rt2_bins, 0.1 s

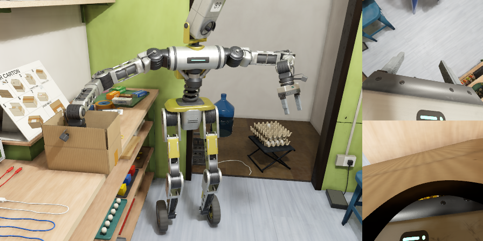R 431 -587 34, 0 0 -100, -31 -95 0, 54. L 408 397 180, 38 17 -91, 42 -91 1, 90. Base. Camera 1618 -411 675, -90 20 -38, 21 98 1

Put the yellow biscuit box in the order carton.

0 128 128 128 128 127 128 143 128 128 128 128 128 128 46 128 128 128
